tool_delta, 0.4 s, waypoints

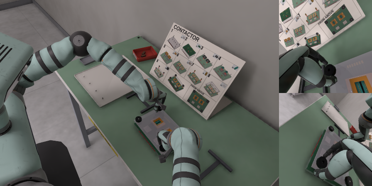R 89 726 438, 0 100 0, -39 0 92, 23, tips 13 15 104, 13 64 106, 6 37 62. L 89 726 646, 0 100 -1, -55 0 -84, 22, tips 13 -15 104, 13 -63 105, 5 -36 62. Base. Camera 1647, 0 70 71, 100 0 0

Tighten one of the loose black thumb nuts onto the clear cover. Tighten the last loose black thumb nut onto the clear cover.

R499502500499500440501t500500500m500500500 L501502500501499442501t500500500i500500500m500500499 B500500500
